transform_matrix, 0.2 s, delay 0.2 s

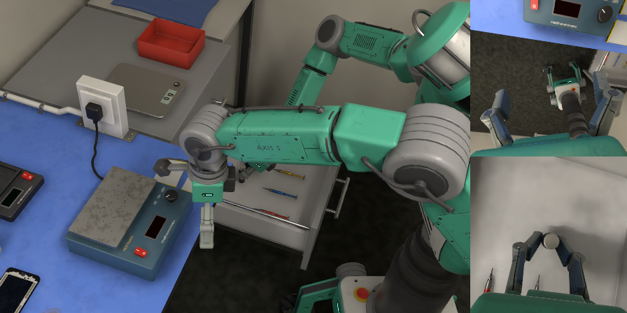R 419 -483 51, 46 -19 -87, -37 -93 0, 24. L 540 84 582, 0 0 -100, 0 -100 0, 116. Base. Camera 548 721 1450, -5 -67 -74, -100 2 5
right matrix: 0.807 -0.366 0.464 0.419 -0.315 -0.931 -0.187 -0.483 0.500 0.005 -0.866 0.051; gripper: 0.024
left matrix: 1.000 0.000 -0.002 0.540 0.000 -1.000 0.002 0.084 -0.002 -0.002 -1.000 0.582; gripper: 0.116
base: 0.000 0.000 0.000

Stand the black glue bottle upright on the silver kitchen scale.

right matrix: 0.806 -0.367 0.464 0.418 -0.315 -0.930 -0.188 -0.483 0.501 0.006 -0.865 0.110; gripper: 0.017
